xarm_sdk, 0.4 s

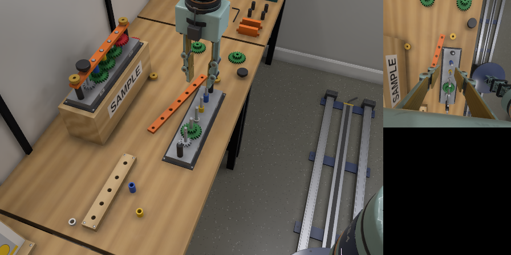R 634 -301 136, 0 2 -100, -100 5 0, 52. Camera 379 448 878, 22 -58 -78, -94 -35 0
arm.set_servo_cartesian([634.1, -300.6, 135.7, -179.9, 1.0, -93.1])
arm.set_gripper_position(250)

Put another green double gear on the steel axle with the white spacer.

arm.set_servo_cartesian([660.4, -397.9, 124.4, -180.0, 0.0, -92.1])
